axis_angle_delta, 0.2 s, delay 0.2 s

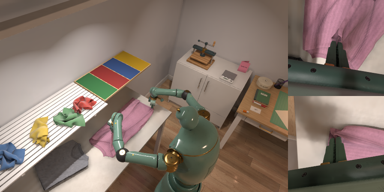R 595 -283 828, 0 0 -100, -49 87 0, 2. L 652 208 904, 24 1 -97, -96 -11 -24, 2. Base. Camera -63 903 2302, 39 -60 -70, -79 -60 8

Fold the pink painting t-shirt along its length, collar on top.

right position: 1.5 0.0 -0.6; rotation: 0.00 0.06 1.00 4.6; gripper: 0.0
left position: 4.0 0.0 -3.3; rotation: -0.07 -0.93 0.36 5.4; gripper: 0.0
base: 0.0 0.0 0.0
